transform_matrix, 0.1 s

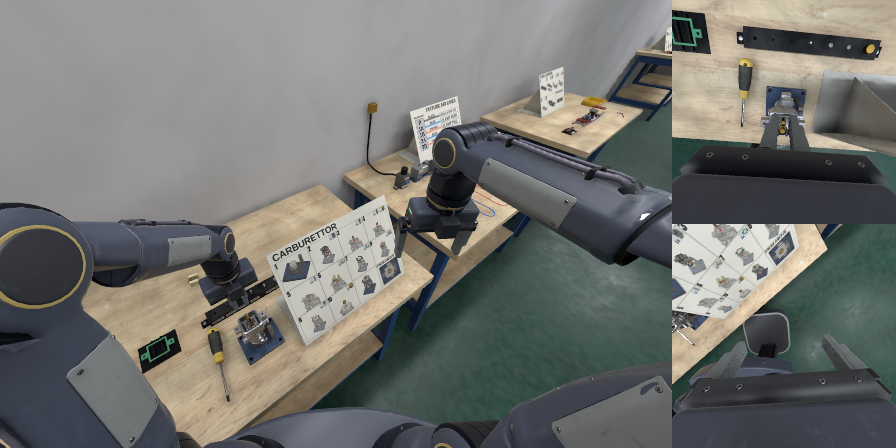R 391 -214 369, 0 0 -100, 0 -100 0, 110. L 405 216 180, 0 0 -100, 55 -84 0, 15. Base. Camera 55 -5 771, 72 -4 -69, -6 -100 0
right matrix: 1.000 -0.001 -0.001 0.391 -0.001 -1.000 0.001 -0.214 -0.001 -0.001 -1.000 0.369; gripper: 0.110
left matrix: 0.835 0.550 -0.001 0.405 0.550 -0.835 0.003 0.216 0.001 -0.003 -1.000 0.180; gripper: 0.015
base: 0.000 0.000 0.000

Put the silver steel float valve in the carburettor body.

right matrix: 1.000 -0.001 0.000 0.391 -0.001 -1.000 0.000 -0.214 0.000 0.000 -1.000 0.369
left matrix: 0.835 0.550 -0.001 0.418 0.550 -0.835 0.003 0.223 0.001 -0.004 -1.000 0.178
